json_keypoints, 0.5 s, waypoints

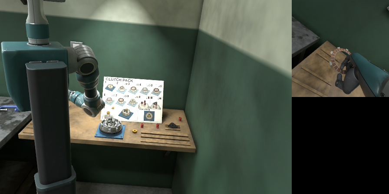R 602 -148 101, 12 -7 -99, 85 -50 14, 6, tips 17 31 107, 18 60 108, 6 45 63, -10 43 56, -22 41 52. Base. Camera -864 104 757, 78 -50 -38, -51 -86 9
{"arm": {"points": [587.2, -139.3, 220.2, 590.3, -141.0, 99.5, 612.9, -154.4, 103.2], "thumb": [16.9, 31.2, 107.3], "index": [18.0, 60.1, 108.3], "middle": [6.5, 45.2, 62.9], "ring": [-10.0, 42.5, 56.0], "little": [-22.1, 41.4, 51.5]}, "base": [0.0, 0.0, 0.000]}

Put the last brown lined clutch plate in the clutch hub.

{"arm": {"points": [386.5, -212.2, 239.2, 421.5, -226.8, 124.9, 438.6, -233.5, 132.7], "thumb": [18.9, 42.2, 101.4], "index": [19.6, 51.1, 103.9], "middle": [6.5, 44.8, 63.7], "ring": [-10.0, 43.5, 56.0], "little": [-22.1, 42.4, 50.5]}, "base": [0.0, 0.2, 0.000]}
